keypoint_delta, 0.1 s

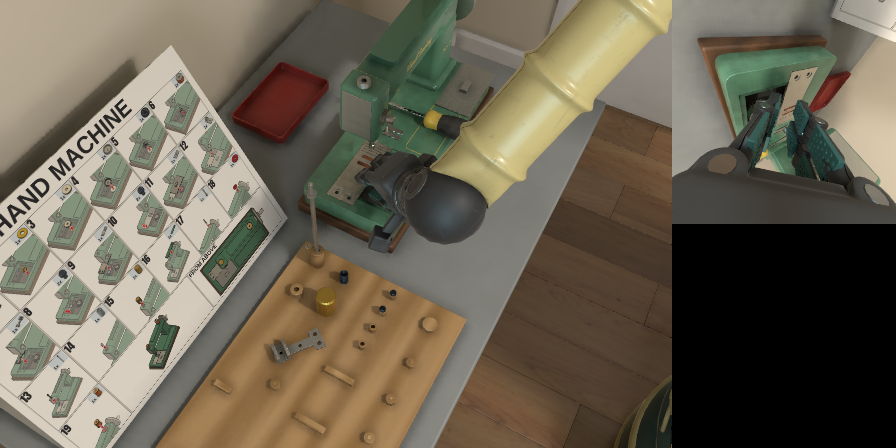R 55 758 604, -25 68 69, -62 -66 42, 20. Base. Camera 840, -1 82 57, 100 1 0

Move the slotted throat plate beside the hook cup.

R497505506
